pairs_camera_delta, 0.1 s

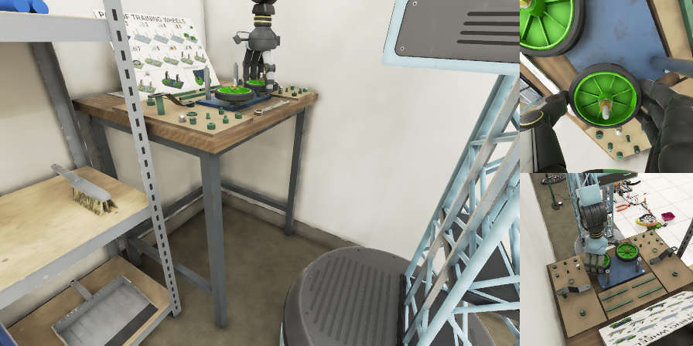R 3 -329 904, -3 87 48, -38 -46 80, 120, tips 0 -74 176, 30 63 178, 0 70 178, -30 64 178. Base. Camera 1012, 3 -87 -49

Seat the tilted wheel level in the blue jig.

position x=+0 y=+0 z=+1 rotation rx=+0.1 ry=-1.4 rz=-0.8 grip=-15 thumb thumb_x=+0 thumb_y=+15 thumb_z=+2 index index_x=+0 index_y=-6 index_z=+1 middle middle_x=+0 middle_y=-11 middle_z=+1 ring ring_x=+0 ring_y=-5 ring_z=+1
